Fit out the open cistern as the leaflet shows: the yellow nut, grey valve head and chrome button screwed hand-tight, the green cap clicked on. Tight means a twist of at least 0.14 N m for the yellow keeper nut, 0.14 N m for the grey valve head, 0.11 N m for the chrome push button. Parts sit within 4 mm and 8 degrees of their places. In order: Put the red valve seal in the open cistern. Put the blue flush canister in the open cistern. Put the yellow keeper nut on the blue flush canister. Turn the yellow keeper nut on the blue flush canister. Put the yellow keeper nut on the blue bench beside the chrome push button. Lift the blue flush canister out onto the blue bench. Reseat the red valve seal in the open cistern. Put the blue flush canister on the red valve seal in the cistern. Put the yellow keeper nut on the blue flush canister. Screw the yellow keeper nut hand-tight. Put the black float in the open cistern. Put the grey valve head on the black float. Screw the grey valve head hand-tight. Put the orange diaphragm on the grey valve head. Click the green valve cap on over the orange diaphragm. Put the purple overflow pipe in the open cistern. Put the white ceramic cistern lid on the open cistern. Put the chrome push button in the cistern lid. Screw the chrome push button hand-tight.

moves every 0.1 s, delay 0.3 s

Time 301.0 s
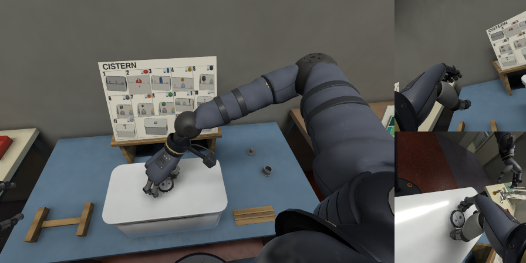C550 R471634312493600506436500423063t515508625i524588626m506586625r490540566l478539560e560563342 L381614290504578563536557426065t515493624i521414625m504414625r488413622l472410609e380576164 E474549

R500502500500442499500
R501501500501443499500e448496498
R501501500501443499500i501499500e448491495
R501501501501442499500e452487493
R500501501501442500500i501500500
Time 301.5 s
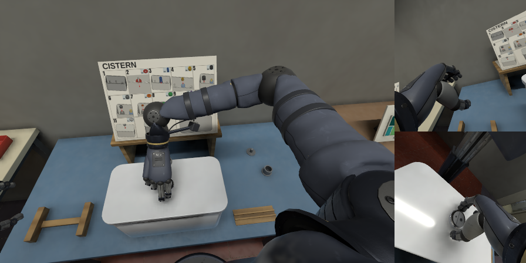C550 R471634312491599496532499405062t515509625i523585625m506586625r490540566l479539560e536566343 L381613290504578563536557426065t515493624i521414625m504414625r488413622l472410609e380576164 E474549

R499501501501443500500e463491490
R499501501502449500500i501500500
R500501501502457500500i501500500
R500501501501473499500
hold
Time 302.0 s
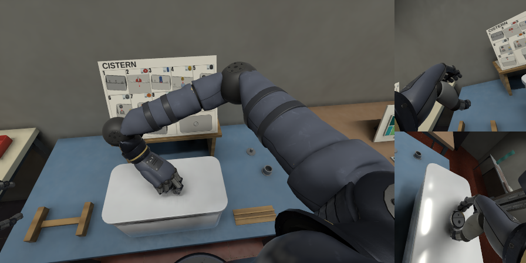C550 R471634312498599490598500479062t515509625i524585625m506586625r490540566l479539560e515560339 L381613290504578563536557426065t515493624i521414625m504414625r488413622l472410609e380576164 E474549

R500501501501498500500
Ri500501500
Rt500501500i500497500m500497500
R500501500500501501500t500509500i500489500m500489500
R500501500500503501500t500510500i500488500m500488500
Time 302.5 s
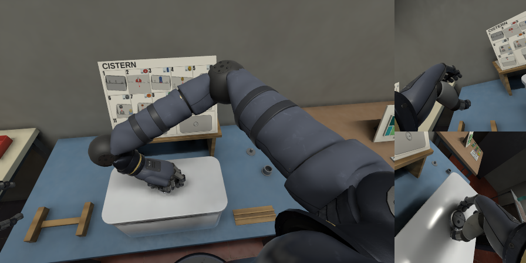C550 R471634312502600491599499512062t515509625i524585625m506586625r490540566l479539560e512560337 L381613290504578563536557426065t515493624i521414625m504414625r488413622l472410609e380576164 E474549

R500501500500504500500t500510500i499488500m500489500
R500501500500504500500t501501499i499500500m500498499e500498500
R499501500500506501500t502514498i499497500m500493498r500500498l500500498
R499501500500511501500t503525495i499492499m499488496r500500497
R500501500499526501500t503529493i499488498m499484495l500500497
